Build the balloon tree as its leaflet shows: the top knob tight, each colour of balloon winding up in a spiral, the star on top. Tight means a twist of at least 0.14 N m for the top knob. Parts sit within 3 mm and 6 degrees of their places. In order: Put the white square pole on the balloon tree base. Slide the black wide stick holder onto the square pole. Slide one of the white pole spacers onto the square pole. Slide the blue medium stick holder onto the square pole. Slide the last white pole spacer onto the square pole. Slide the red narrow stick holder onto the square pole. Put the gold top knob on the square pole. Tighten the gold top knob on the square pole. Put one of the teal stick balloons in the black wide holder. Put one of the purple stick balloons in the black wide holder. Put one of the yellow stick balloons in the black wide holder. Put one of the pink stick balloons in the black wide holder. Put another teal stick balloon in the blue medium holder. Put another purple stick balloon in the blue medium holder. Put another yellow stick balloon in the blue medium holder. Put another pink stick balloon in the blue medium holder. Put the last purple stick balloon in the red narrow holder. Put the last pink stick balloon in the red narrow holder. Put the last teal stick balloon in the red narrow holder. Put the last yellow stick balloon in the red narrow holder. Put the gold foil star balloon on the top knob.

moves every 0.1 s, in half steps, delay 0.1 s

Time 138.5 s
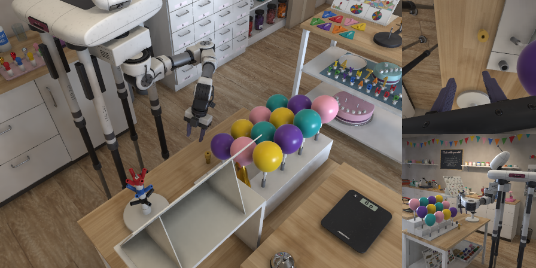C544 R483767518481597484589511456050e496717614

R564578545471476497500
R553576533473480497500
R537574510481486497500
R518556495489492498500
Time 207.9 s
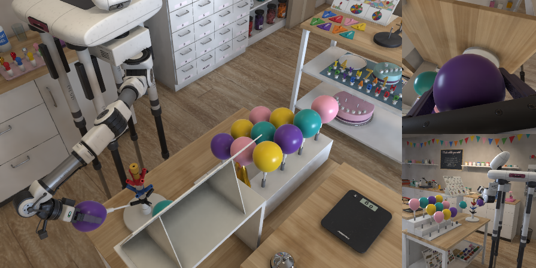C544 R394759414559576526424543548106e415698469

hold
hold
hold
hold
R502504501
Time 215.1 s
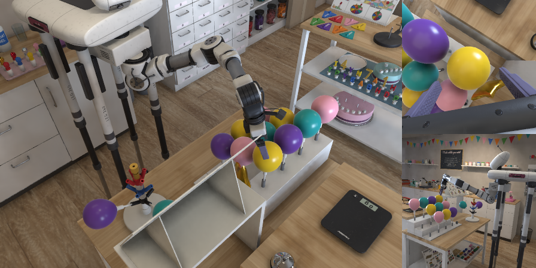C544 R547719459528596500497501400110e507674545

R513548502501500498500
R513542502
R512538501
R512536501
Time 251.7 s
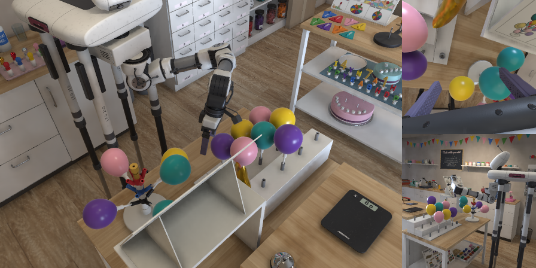C544 R500720463484597483471479407110e513689559

R617518533491506463500
R617520531492506461500
R616514532494506462500
R612504534494508462500
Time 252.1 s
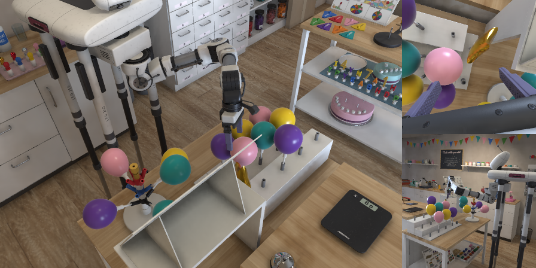C544 R525724470510597477463482409110e512689570

R609494539494508462500
R608486544494508462500
R607478548497510462500
R603476548496510463500
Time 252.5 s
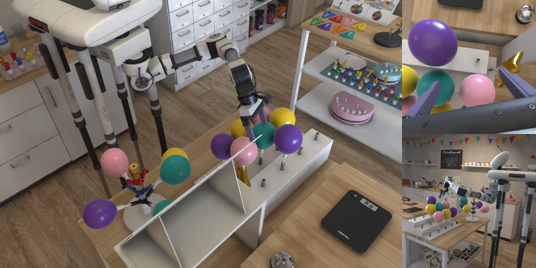C544 R548722479533590472453490412110e510690580

R589490533497508469500
R570508518497504479500
R540512505499502487500
R514506500
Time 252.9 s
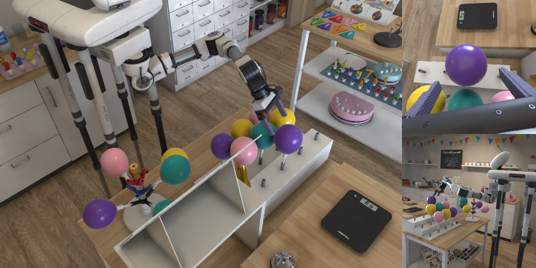C544 R565721485548582469448498415110e508691587

hold
hold
hold
R512518493
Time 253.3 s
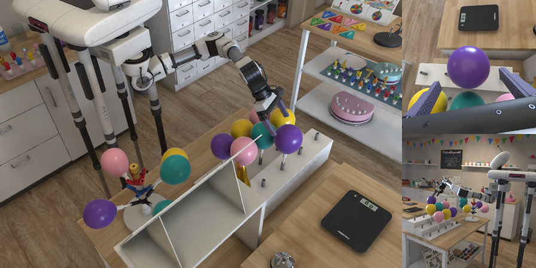C544 R566721485549581469447499415110e508692588

R522536486
R526544483
R522538486
R518532488
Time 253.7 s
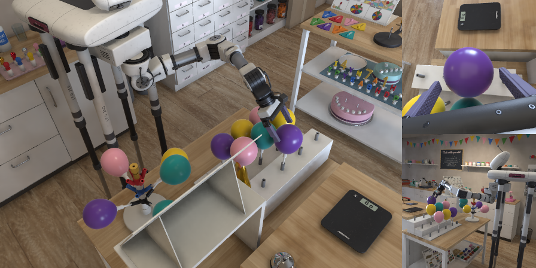C544 R570728483549581469447499415110e509695585

R518530488
R518530488
R517530490
R513524492
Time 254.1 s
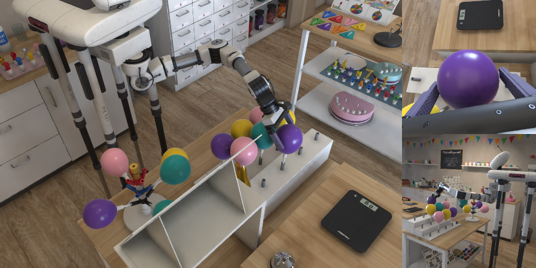C544 R574734480549581469447499415110e511698582

R512520493
R508512496
hold
hold
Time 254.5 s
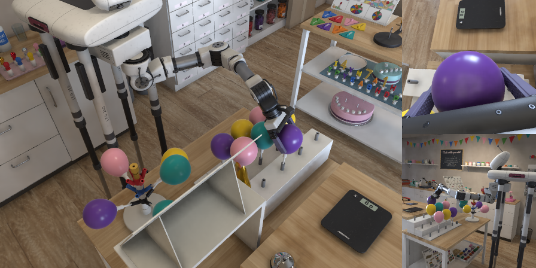C544 R576738479549581469447499415110e512700580

R498498499499500502494
hold
R500500500
R500502500500500500494
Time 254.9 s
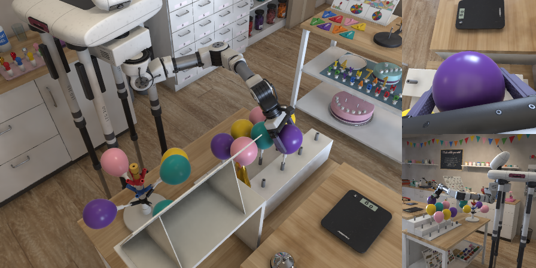C544 R576738479549581468447498415106e512700580

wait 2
R500496500
R500474500
R503448499
R502434501
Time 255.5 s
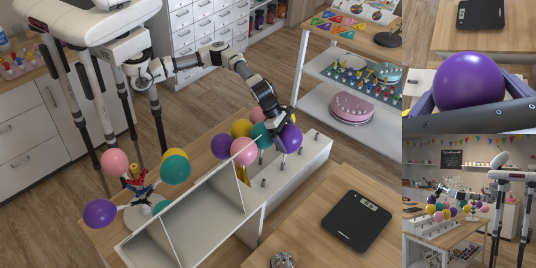C544 R576736479549581468447498415105e512699580

R502436501
R500460500
hold
hold
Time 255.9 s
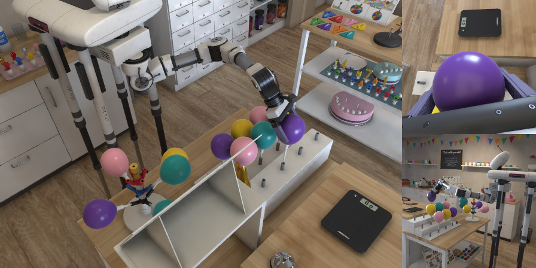C544 R576724479548581468447498415105e511693579

hold
R480466494499500504500
R461430483499500512500
R445412468499498519500
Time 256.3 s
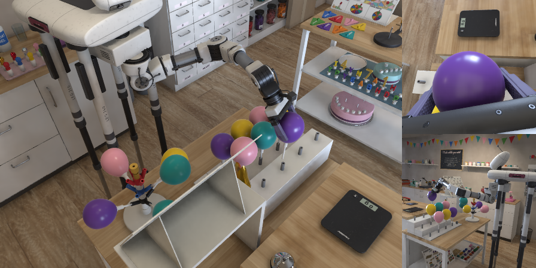C544 R573719478547582468447497415105e511692578

R439416454497498527500
R436422445497498529500
R432428444498500528500
R423438446500504522500
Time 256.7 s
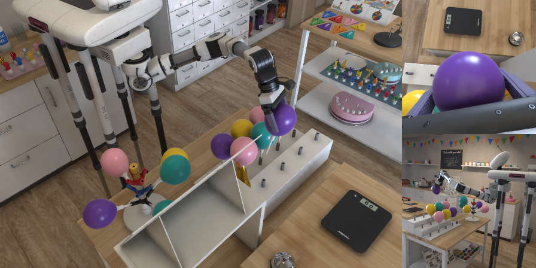C544 R561702468531589467450486414105e510682568

R418448447502508516500
R410462447504514512500
R404472445506516509500e494484445
R398482443507518507500
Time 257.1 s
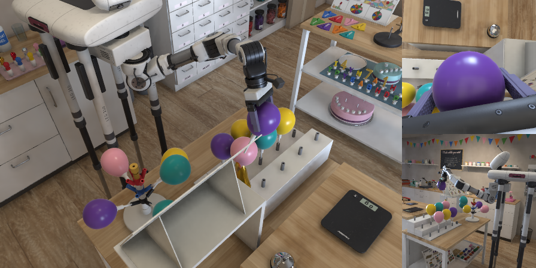C544 R543692457519592467446482418105e508676557

R395484444508520506500
R395484448508520506500
R395484448508520506500
R396484447508520506500
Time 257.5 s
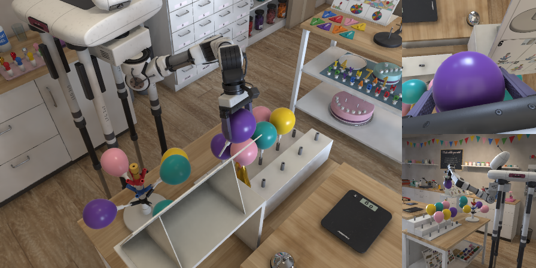C544 R521689446511595471436484425105e506673545

R396484447508520506500
R395482448507518504500
R395482448507518504500
R397484450508520506500
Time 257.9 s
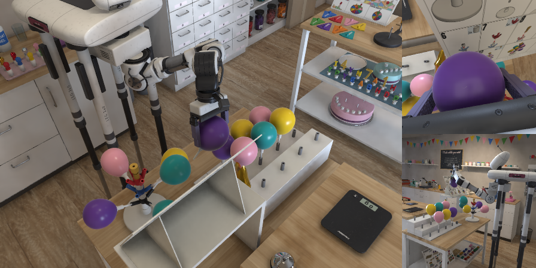C544 R499685434504597475427486434105e501669532

R399488449508520506500
R401494450508520503500
R404504452508522503500
R409516456511524502500
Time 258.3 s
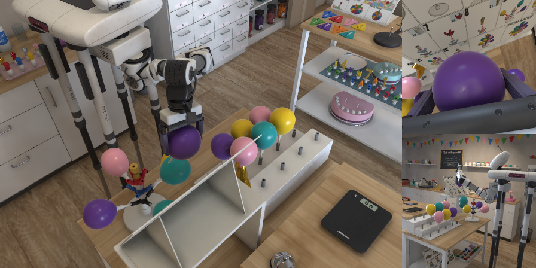C544 R478683424497598481418487444105e492666517

R414528456512524501500
R417542459512524501500
R419554462513526499500
R424566466513528499500
